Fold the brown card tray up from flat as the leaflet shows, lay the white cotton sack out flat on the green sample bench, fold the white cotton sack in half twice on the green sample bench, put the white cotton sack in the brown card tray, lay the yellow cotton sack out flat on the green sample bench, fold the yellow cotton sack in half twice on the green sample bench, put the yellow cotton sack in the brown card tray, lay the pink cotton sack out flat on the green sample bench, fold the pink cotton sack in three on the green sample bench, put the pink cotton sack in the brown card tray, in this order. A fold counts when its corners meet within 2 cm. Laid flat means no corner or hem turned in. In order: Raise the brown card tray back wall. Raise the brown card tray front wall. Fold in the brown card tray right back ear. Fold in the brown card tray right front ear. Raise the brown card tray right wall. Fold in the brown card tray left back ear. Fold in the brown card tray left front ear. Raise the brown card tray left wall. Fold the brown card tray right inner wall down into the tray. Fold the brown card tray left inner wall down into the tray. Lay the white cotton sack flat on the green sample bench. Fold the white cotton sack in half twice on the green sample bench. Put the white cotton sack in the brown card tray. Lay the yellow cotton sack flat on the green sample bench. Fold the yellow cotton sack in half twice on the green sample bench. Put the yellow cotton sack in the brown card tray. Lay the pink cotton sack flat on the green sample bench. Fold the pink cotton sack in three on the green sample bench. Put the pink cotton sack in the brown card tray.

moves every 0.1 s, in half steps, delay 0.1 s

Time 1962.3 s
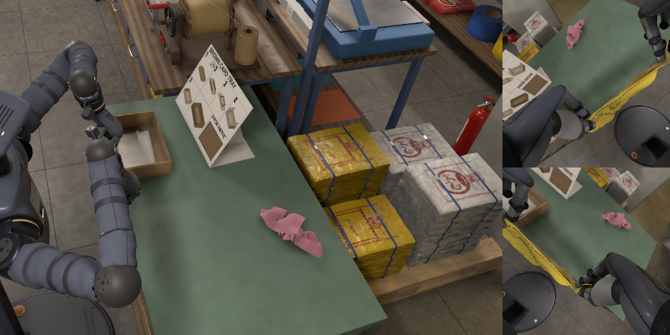C545 R435769477463592491579537549000t515541625i527549625m505548624r490543556l478542551e455736394 L418769522466592481409463483000t517461625i518450625m508452625r489457556l478459551e387742599

hold
hold
hold
hold
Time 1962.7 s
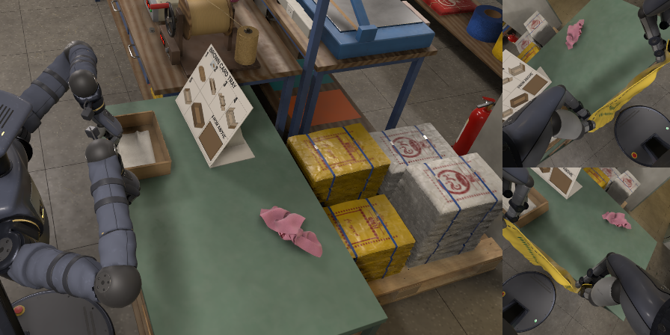C545 R435769477463592491579537549000t515541625i527549625m505548624r490543556l478542551e455736394 L418769522466592481409463483000t517461625i518450625m508452625r489457556l478459551e388742599

hold
hold
hold
hold
